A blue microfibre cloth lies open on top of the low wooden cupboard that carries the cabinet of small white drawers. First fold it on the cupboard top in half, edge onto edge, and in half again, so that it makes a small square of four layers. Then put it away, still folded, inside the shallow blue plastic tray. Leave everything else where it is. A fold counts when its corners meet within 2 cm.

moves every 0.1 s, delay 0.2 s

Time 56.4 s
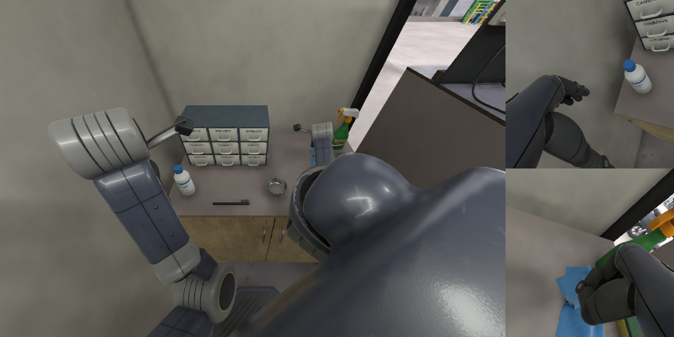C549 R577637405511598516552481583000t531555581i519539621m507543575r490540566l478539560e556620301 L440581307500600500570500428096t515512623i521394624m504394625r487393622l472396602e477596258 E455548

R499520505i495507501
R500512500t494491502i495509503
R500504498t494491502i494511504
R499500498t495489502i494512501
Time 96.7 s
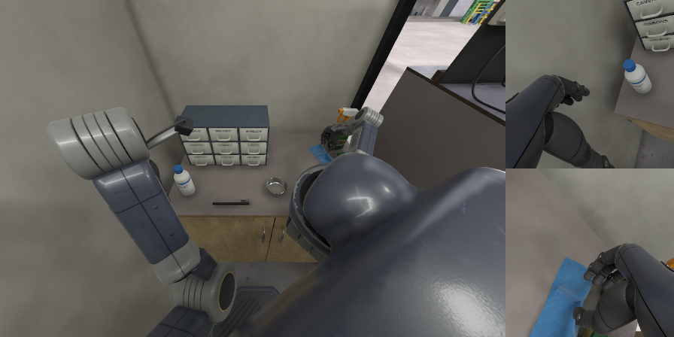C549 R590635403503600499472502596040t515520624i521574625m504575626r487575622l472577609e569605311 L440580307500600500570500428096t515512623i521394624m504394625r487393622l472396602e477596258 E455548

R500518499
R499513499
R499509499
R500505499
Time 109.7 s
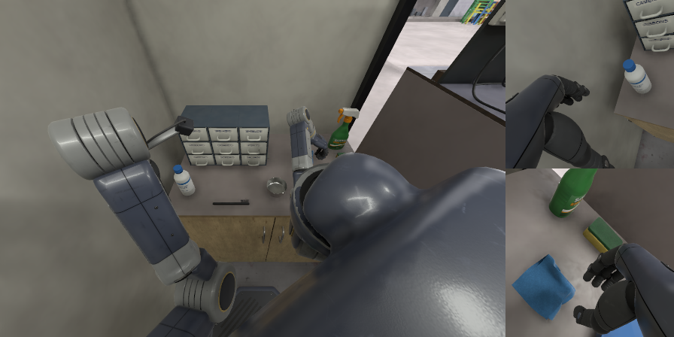C549 R569633390500600500600500508036t515521624i521572625m504572625r488573621l472574609e541617316 L440581307500600500570500428096t515512623i521394624m504394625r487393622l472396602e477596258 E455548

R496504501499513500500
R499501500500506500500
R500499499500502500500
hold
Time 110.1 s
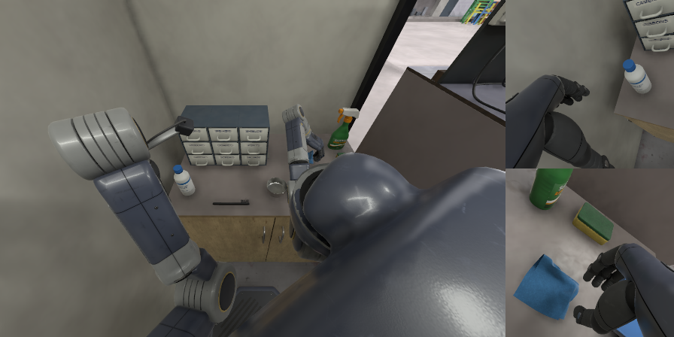C549 R567636391500600499599500485036t515521624i521572625m504572625r488573621l472574609e539613321 L440581307500600500570500428096t515512623i521394624m504394625r487393622l472396602e477596258 E455548

hold
R500498500501492501500t500492500i500508500m500508500r500508500l501508500
R499497502501484502500t500488500i500512500m500512500r500512500l501510500
R499497502500482502500
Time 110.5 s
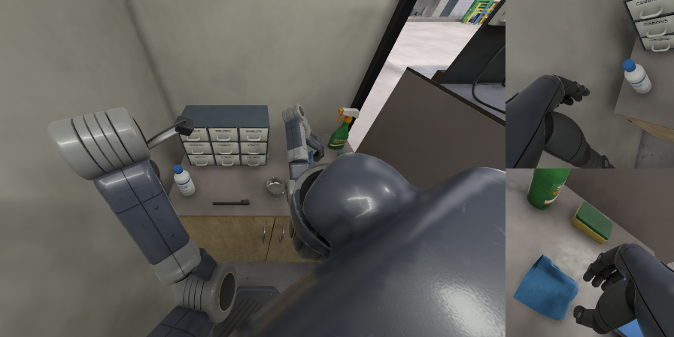C549 R567635391499600499599500486036t515521624i521573625m504572625r488573621l472575609e538613321 L440581307500600500570500428096t515512623i521394624m504394625r487393622l472396602e477596258 E455548

R499497502500482502500l500505500
R499498503500482503500l500503500
R499498503500482503500
R499498502500482503500
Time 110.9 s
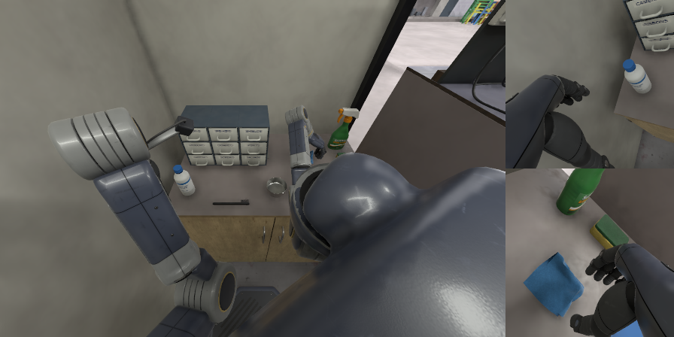C549 R566635393496600499599504513059t515510624i521584625m504584625r488584621l473585610e540616318 L440581307500600500570500428096t515512623i521394624m504394625r487393622l472396602e477596258 E455548

R499498502500483503500
R499498503500483503500
R499499503499482503500
R500499502499482503500
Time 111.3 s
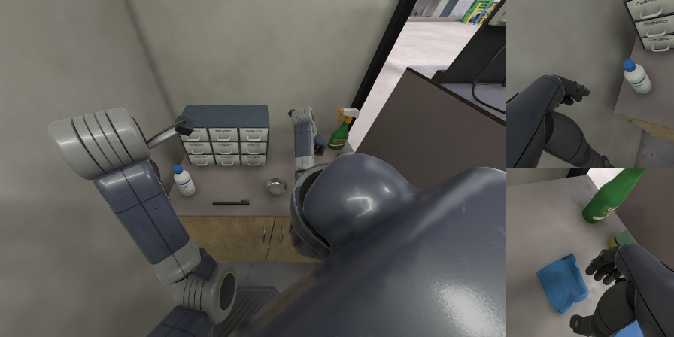C549 R566634394492600497591509539060t515509624i521584625m504584625r488585621l473587609e542617315 L440581307500600500570500428096t515512623i521394624m504394625r487393622l472396602e477596258 E455548

R499499502499483503500e509499498
R499499503499483503500
R499500503498483503500
R499500503498483503500
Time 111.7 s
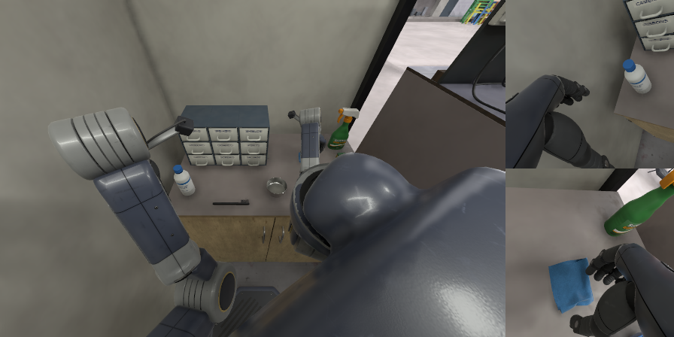C549 R565634396489599492577514563060t515509624i521584625m504584625r488585621l473587609e545617314 L440581307500600500570500428096t515512623i521394624m504394625r487393622l472396602e477596258 E455548

R499500502499483503500
R499500502498483503500
R499500503497482503500
R499500503497482503500
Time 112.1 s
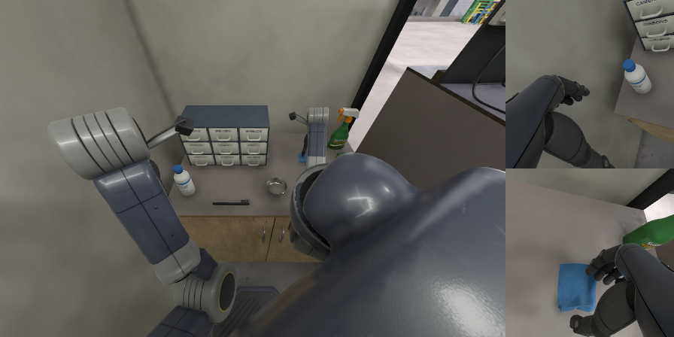C549 R565635397487598484554520582060t515509624i521584625m504584625r488585621l473587609e548616315 L440581307500600500570500428096t515512623i521394624m504394625r487393622l472396602e477596258 E455548

R499501503498483503500
R499502503497483502500
R499501503497483502500
R499502502496484502500
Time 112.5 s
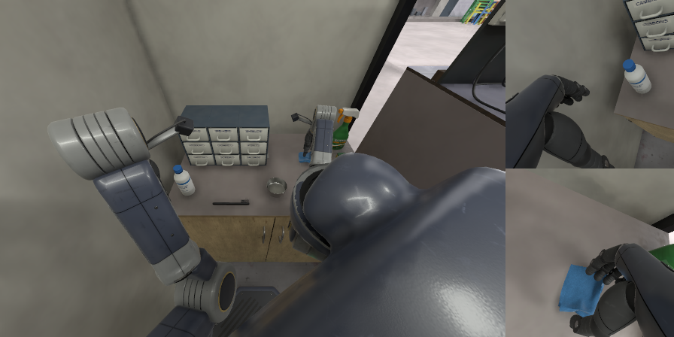C549 R564636399489596476529526592060t515509624i521584625m504584625r488585621l473587609e551612318 L440581307500600500570500428096t515512623i521394624m504394625r487393622l472396602e477596258 E455548

R499502502496485501500
R499503503497487501500
R499504503497489501500
R499505502497492500500
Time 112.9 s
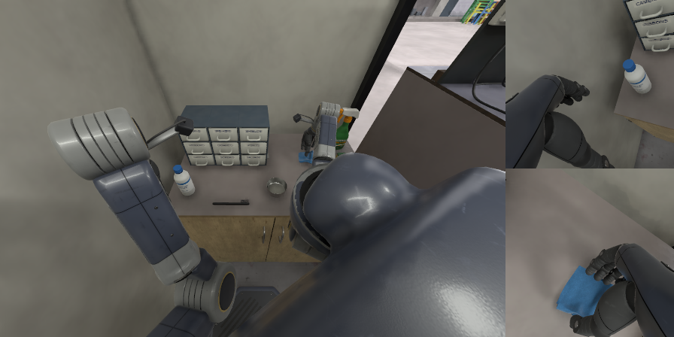C549 R564637400493595469509532594060t515509624i521584625m504584625r488585621l473587609e552609320 L440581307500600500570500428096t515512623i521394624m504394625r487393622l472396602e477596258 E455548

R500507501498494500500
R501511501498495500500
R501512501498496500500
R500507500
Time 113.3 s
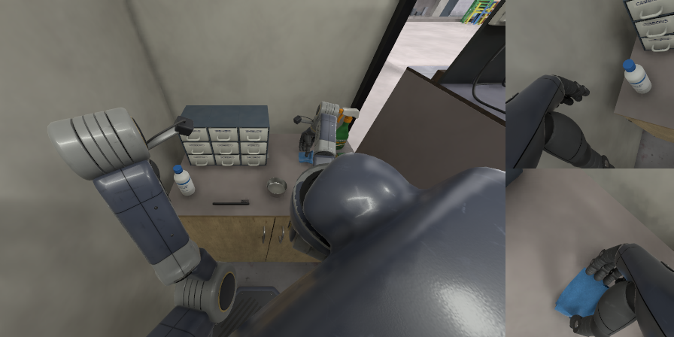C549 R564640402496593464497536593060t515509624i521584625m504584625r488585621l473587609e553606323 L440581307500600500570500428096t515512623i521394624m504394625r487393622l472396602e477596258 E455548

hold
hold
R501499498
hold
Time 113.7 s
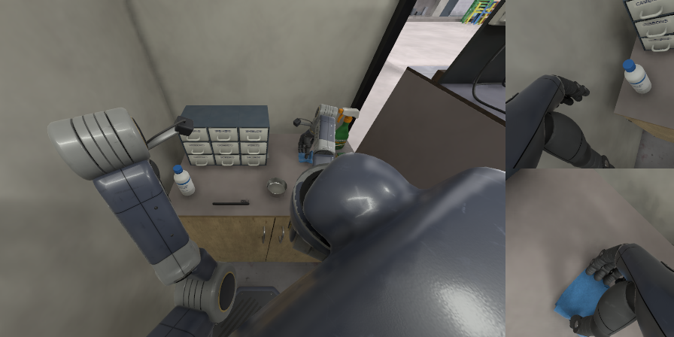C549 R564643402497593463494537593060t515509624i521584625m504584625r488585621l473587609e553605324 L440581307500600500570500428096t515512623i521394624m504394625r487393622l472396602e477596258 E455548

hold
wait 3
R499499497m500501500
R499499495
R500499494
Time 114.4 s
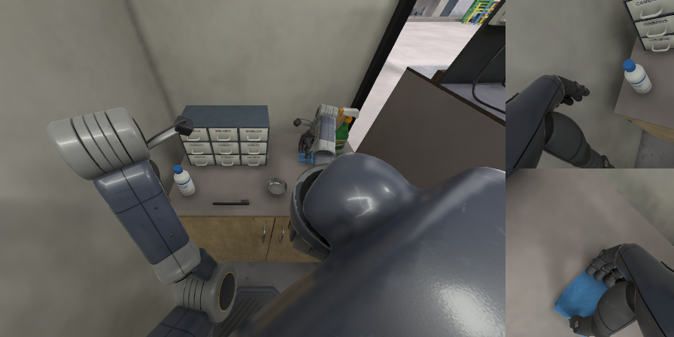C549 R565643402497593463495537593060t515509624i521584625m504584625r488585621l473587609e553605324 L440581307500600500570500428096t515512623i521394624m504394625r487393622l472396602e477596258 E455548

R500499494
R499500494
R499500493
R500500493
